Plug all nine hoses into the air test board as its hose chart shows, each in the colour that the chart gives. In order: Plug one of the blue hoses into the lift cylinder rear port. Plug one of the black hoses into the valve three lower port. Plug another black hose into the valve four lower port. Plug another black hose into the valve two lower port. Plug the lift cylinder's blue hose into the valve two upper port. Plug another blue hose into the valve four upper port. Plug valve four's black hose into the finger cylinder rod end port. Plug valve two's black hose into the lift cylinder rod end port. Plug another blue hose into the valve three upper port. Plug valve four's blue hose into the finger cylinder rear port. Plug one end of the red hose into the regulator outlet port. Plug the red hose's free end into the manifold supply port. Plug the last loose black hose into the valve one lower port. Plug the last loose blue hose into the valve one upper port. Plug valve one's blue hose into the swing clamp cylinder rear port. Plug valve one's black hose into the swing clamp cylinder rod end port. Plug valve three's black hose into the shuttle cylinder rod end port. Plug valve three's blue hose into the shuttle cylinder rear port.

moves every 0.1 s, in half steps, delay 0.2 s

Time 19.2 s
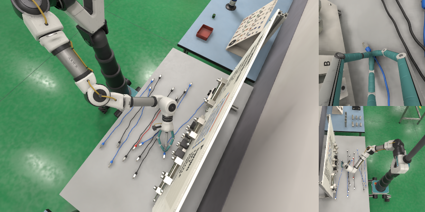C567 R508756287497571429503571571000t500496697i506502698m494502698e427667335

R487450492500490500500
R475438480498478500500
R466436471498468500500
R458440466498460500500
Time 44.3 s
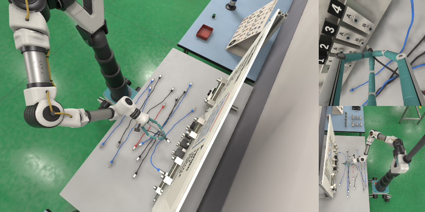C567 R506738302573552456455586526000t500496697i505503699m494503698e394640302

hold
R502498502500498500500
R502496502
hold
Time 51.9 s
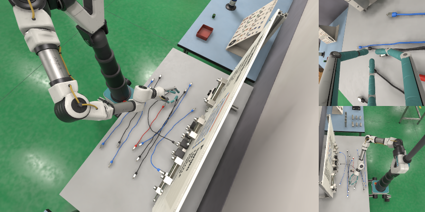C567 R527741375572561532444579475022t500483700i515508699m485509699e416644309

hold
hold
hold
R511508510
R526520518
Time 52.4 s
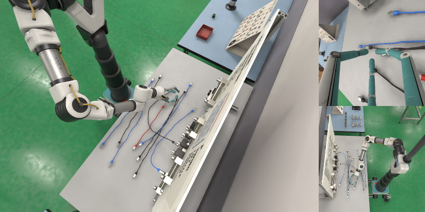C567 R527742376572561532444579475022t500483700i515508699m485509699e417644310

R544538531500500502500
R557550537
R555552536
R544548529
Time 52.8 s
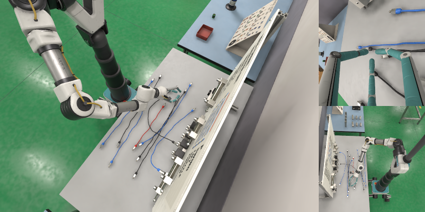C567 R531746379572561533444579475022t500483700i515508699m485509699e419648313

R527536520
R514526512
R505516505
R501508504t500503500i498499500m502499500
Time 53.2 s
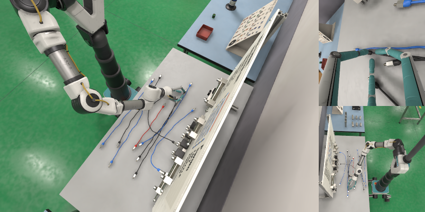C567 R538754383572562533444579475022t500483700i515508699m485509699e422658323

R500504502t500505500i496499500m504499500
R499504504t500505500i496499501
R499504504t500505500i496500501m504500501
R499504506i496500501m504500501
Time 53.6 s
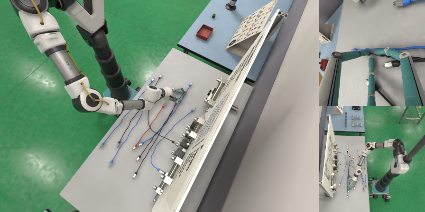C567 R539755383572562532444579475014t500487700i512505699m488505699e421662325

Rt500504498i495500498m504500499
Rt500510497i488496496m511496496
R499502504t500500501i499503500m501502500
Rt500499501i499502501m501502501
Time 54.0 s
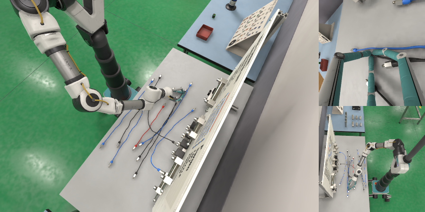C567 R539756383572562532444579475004t500492698i508502699m492502699e420663326

Rt500502499i496499499m505500499
Rt500511496i486494495m515494495
Rt500518493i478489490m523490490
Rt500519492i477489489m524489489
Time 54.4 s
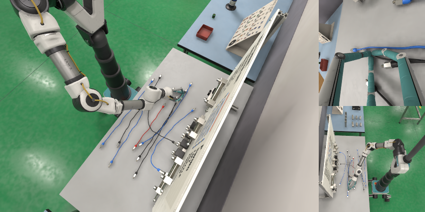C567 R539756383572562532444579475003t500493699i507502699m492502699e420663326

hold
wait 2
Rt500517493i481490491m522490490
Rt500508496i491496495m512496495
R501498504t500496500i503503501m499503500
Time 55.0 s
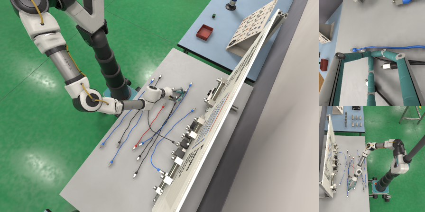C567 R539756383572562533444579475000t500493699i504501698m493501698e420663326

Rt500492501i509506502m494506502
R501498504t500491501i509507502m494507502
Rt500494501i508508502m493508502
Rt500498500i507508502m493508502
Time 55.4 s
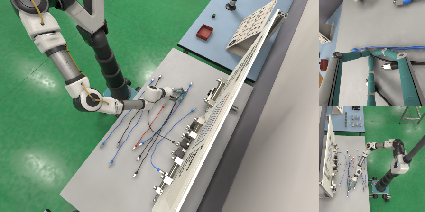C567 R539756383572561532444579475008t500488699i509502698m491502698e420663326

Rt500501500i507508502m493508502
Rt500501500i506509502m494509502
Ri506509502m494509502
R495500503m494509502
R494496501i505509503m494509503
R488486498i505509503m495509503
